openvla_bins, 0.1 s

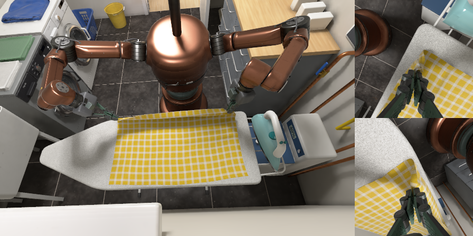R -320 -5 867, 55 35 76, 16 -93 32, 2. L 256 -44 837, -5 44 89, 26 87 -42, 2. Camera 1730, -7 -45 -89

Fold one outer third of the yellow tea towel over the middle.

131 139 128 146 141 150 0 130 139 128 130 113 100 0
